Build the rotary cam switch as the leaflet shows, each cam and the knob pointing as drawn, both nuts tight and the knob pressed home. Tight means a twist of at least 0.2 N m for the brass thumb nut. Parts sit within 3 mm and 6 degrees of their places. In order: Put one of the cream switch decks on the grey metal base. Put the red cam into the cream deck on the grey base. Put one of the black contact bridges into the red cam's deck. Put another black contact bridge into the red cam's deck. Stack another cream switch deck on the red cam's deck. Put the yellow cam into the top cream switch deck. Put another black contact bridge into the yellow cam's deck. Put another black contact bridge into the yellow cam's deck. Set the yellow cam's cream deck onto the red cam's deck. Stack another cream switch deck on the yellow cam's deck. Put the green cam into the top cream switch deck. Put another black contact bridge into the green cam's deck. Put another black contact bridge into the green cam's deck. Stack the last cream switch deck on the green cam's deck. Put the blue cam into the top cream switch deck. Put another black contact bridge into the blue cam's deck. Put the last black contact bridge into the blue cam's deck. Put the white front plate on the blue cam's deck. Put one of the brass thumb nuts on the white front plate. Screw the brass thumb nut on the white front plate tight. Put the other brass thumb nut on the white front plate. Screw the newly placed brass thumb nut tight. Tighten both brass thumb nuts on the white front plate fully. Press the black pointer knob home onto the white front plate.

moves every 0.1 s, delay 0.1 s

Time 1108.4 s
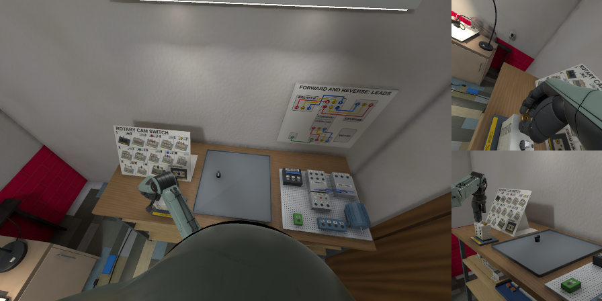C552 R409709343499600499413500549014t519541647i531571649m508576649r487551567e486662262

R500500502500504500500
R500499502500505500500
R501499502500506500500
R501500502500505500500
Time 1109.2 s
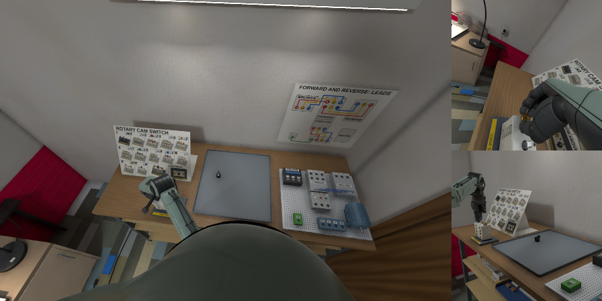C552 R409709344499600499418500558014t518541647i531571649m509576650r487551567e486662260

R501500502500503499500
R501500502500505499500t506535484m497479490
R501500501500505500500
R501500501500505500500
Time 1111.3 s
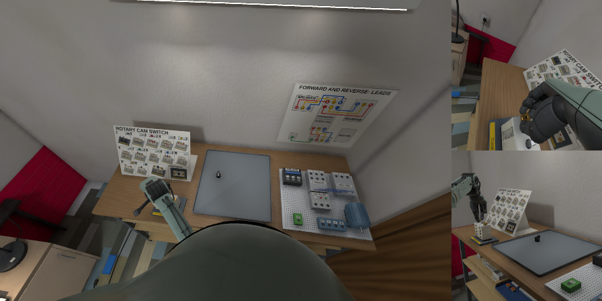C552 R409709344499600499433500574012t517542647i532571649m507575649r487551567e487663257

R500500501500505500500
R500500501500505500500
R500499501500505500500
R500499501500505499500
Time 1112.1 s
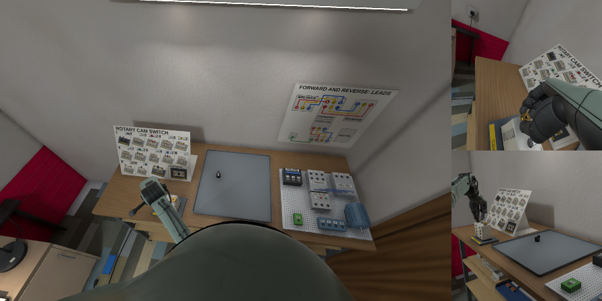C552 R409709343499600499440500580012t517542647i532571649m507575649r487551567e487663257

hold
R500499501500502500500
R501499501500504500500
R501499501500506500500
R500499501500506500500t513535484i496484494
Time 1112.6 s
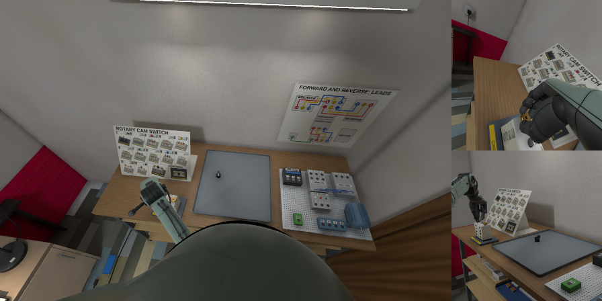C552 R409709343499600499444500583012t517542647i532571649m507575649r487551567e487663256

R501499501500506500500
R501499501500505500500
hold
R501499501500502500500
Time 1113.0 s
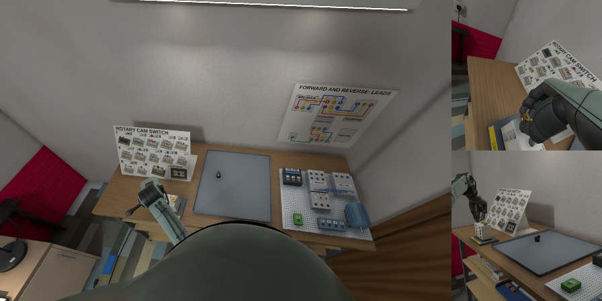C552 R409709343499600499448500586012t517542647i532571649m507575649r487551567e487663256

hold
hold
R501499501500503499500
R500499501500505499500t514535484i496483493
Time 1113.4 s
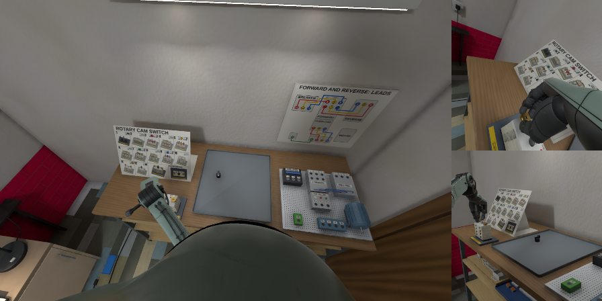C552 R409709343499600499449500586012t518542647i532571649m507575649r487551567e487663256

R500499501500506500500
R501499501500506500500
R501500501500506500500
R500500501500505500500
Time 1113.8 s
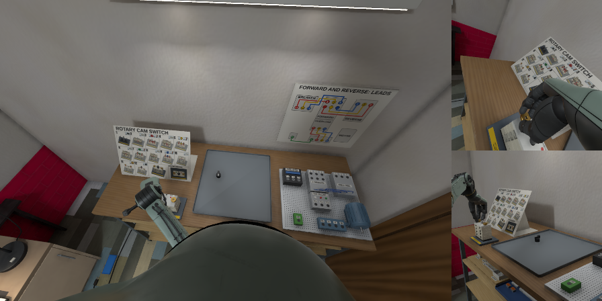C552 R409709343499600499455500589012t519541647i532570649m507575649r487551567e486663256

R500499501500504500500
hold
hold
Rt510527489i496487495m500485493
Rt504510497i498496498m500495498
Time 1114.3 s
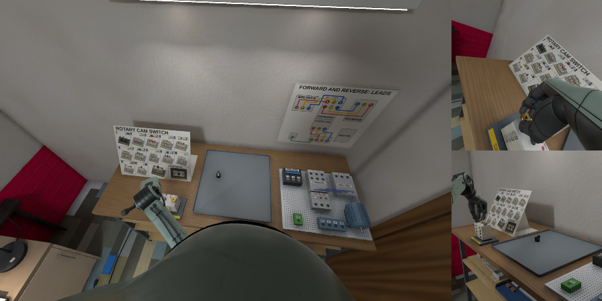C552 R409709343499600499458500591013t519541647i531571649m507575649r487551567e486663256

R501500501t500499500i500501500m500501500
hold
Rt501500500i500501500
Rt501500500m500501500
Rt501498500i500502500m500503500
Rt501494500i500506500m500506500r500499503
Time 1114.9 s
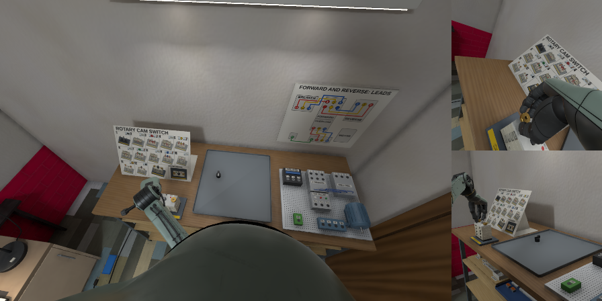C552 R409709344499600499459500591018t518538648i532573649m507577650r487551567e486663256

Rt502492500i499508500m501505500r500497507
Rt501495501i499508501m501502500r500498509
Ri499503501m501499500r500498507
Rr500500505
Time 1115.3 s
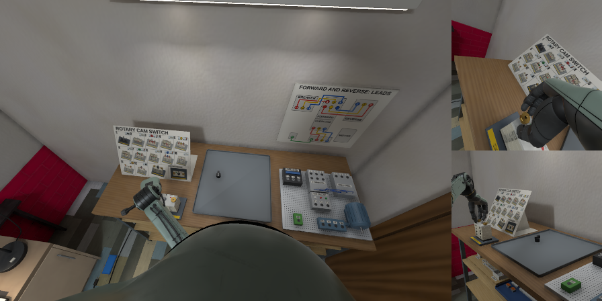C552 R409709344499600499459500591032t519531648i531582650m508582650r487549575e485663256

Ri500498500r500500503
Ri500499500r500500502
hold
Rr500500501
hold
hold
hold
R500500500
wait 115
Rt500502500i500498500m500499500
Rt500503500
Rt501508498i499496499m500497499r500500497
Rt500502500i500498500m500498500r499500500
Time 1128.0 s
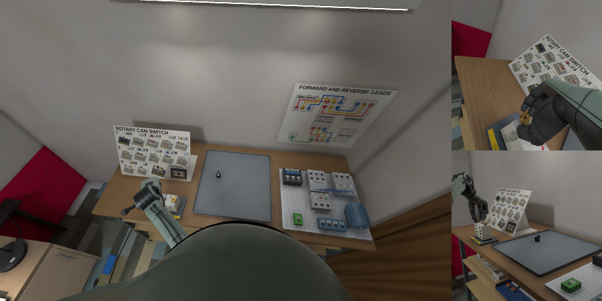C552 R409709344499600499459500591028t520532649i531579650m508580649r487548580e486663256

Rt500504500i500496500m500496500r500500501
Rt499501501m500497501
Rt500503500i500495500m500496500
Rt500504500i500495500m500496500
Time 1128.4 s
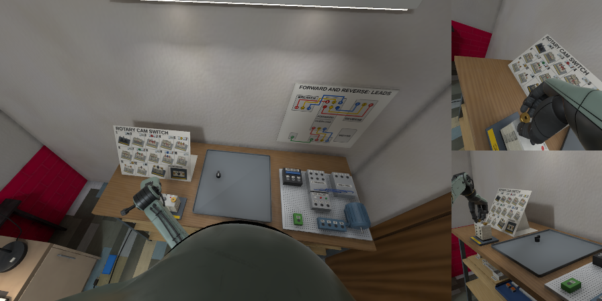C552 R409709344499600499459500591021t520537649i531576650m508577650r486548580e486663256

Rt500504500m500495500
Rt500505499i499497499m500497499r500500499
Rt501512497i499494498m500494498r500500496
Rt501514496i499493498m500494497
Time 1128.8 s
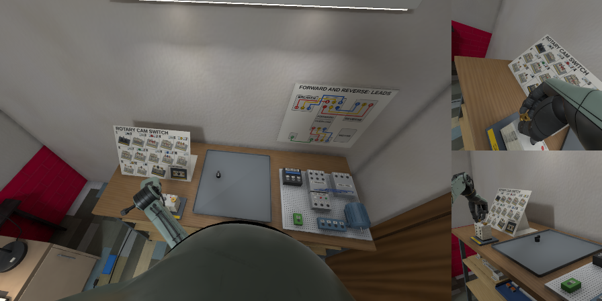C552 R409709344499600499459500591013t520540649i531571650m508573650r487548580e485663256

Rt501513496i499494498m500493497r500500496
Ri499494498r500500497
R500499500500503500500m500494498r500500497
R500499500500506500500t502510497i499495499r500500497
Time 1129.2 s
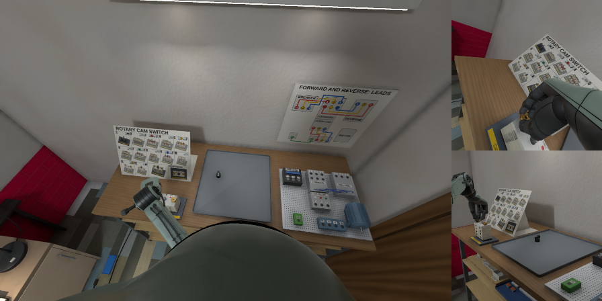C552 R409709344499600499460500592008t519543648i531569649m508572649r487549575e485663256

R500499500500507500500r500501497
R500499500500508500500t502509497i499496499r500501497
R500500500500508500500t502508498m500495498r500501497
R500500501500507500500t503507498i499498499r500501497
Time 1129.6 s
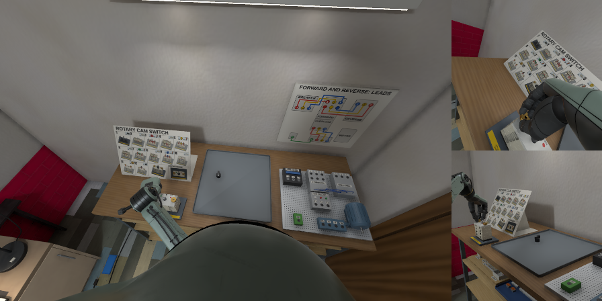C552 R409709343498600499469500595008t518543648i531569650m508572650r487549571e485663256

R500499500500505500500t503506498m500496498
Rt504505499i499499500m499496499r500501498
R501500500i499499500r500501499
Rt504507498m499494498
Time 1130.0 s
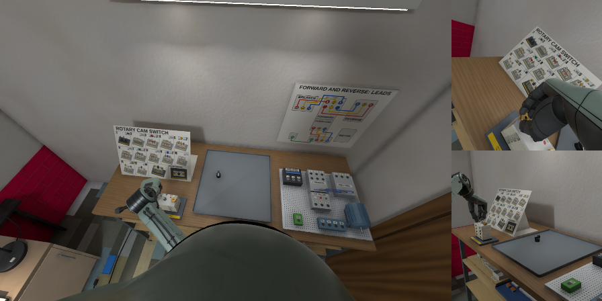C552 R409709344498600500476500597010t518542648i531569649m508573650r487550568e484663257

Rt502507498m500495498
R501500501500503499500t500506498
R501500501500506499500t500505499
R502500501500508500500r500500501
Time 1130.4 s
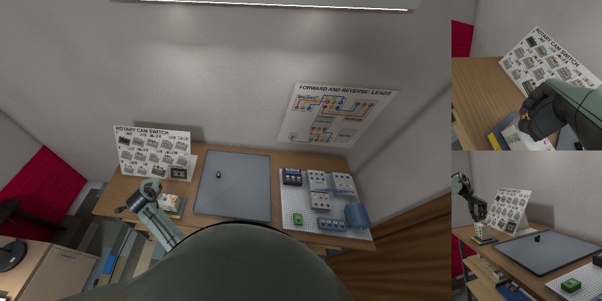C552 R409709344499600500477500597010t521542648i530569650m508573650r487551568e483663257

R502500500500508500500
R502500500500508500500
R502500500500508500500t500505499r500500501
Rt500504499i500501500m500495498r500499502
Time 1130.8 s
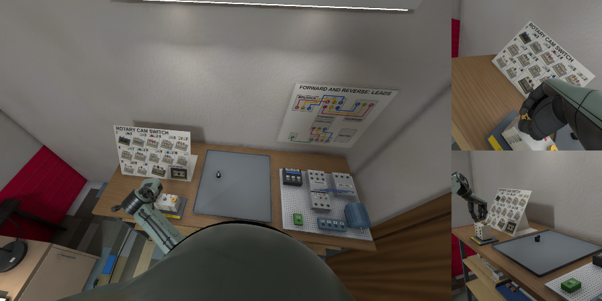C552 R409709344498600500488500599010t520542648i530569650m508573650r487551568e482662258

Rt500503499
Rm500496498r500499502
Rt501502499m499496499r500499502
R502500500500501499500t501504499i500498499m499495498
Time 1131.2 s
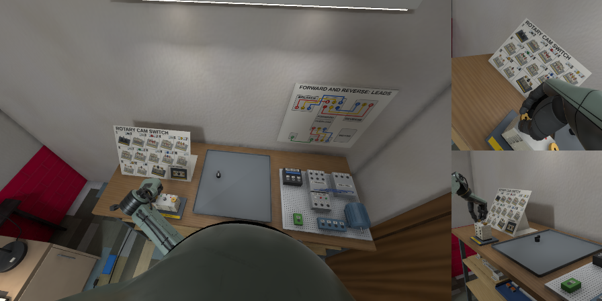C552 R409709344498600500492500600011t520542649i531571650m509573650r487550570e481662258

R501500500500503499500t500506498i499497499m499494498
R501500500499506500500t500508498i499495499r500501498
R501500500499508500500t499510497m500495498
R501500500500508500500r500501497
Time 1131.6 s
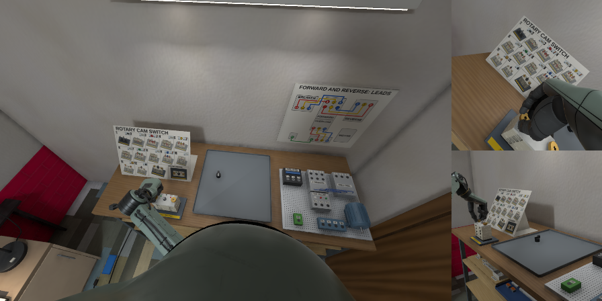C552 R409709344499600500497500600011t521541648i531571650m508572650r487550572e480662258

R501500500500508500500t500508498r500501498
R501500500500507500500t500507498r500501498
R501500500500504500500t501506499i499497499m500497499
Rt501505499
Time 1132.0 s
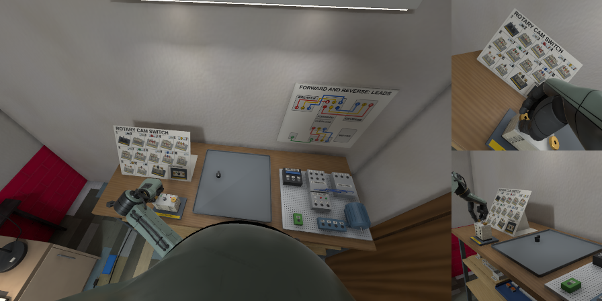C552 R409709344498600500509500600010t519542648i531570650m508571649r487551568e478661260

Ri499498499m500498499r500500501
Rt501504499r500499502
Rt500502499i500499499m500499499
Rt500501500i500499500m500499500r500500499
Rt500499500i500500501m500500501
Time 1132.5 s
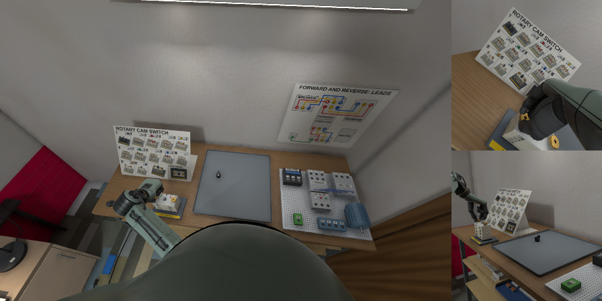C552 R409709344498600500510500600011t519541649i531571650m508572650r487551570e478661260

Ri500501500m500501500
Rt500499500
Rt500499500m500502500
Rt500497500i500503500m500503500
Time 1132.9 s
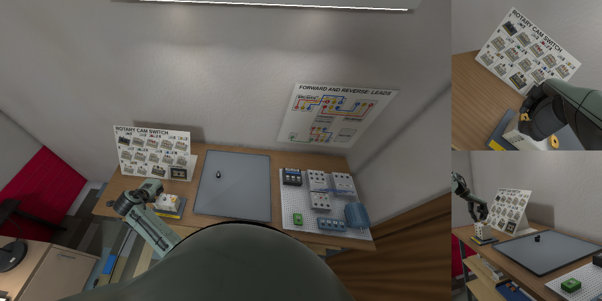C552 R409709344498600500510500600014t519540649i531572650m508573650r487551568e478661260

Rt500494500i499508500m500507500r500499503
Rt500493500i499510500m500507500r500499506
Ri500506500m500505500r500497508
Rt500497500i500502500r500498508
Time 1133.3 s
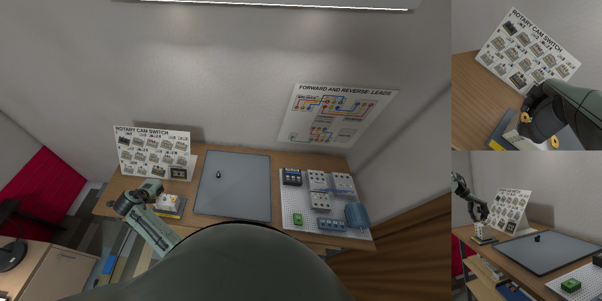C552 R409709344498600500510500600028t519534649i530581650m508580650r487550572e478661260

hold
Rr500500503
hold
Rr500500501
hold
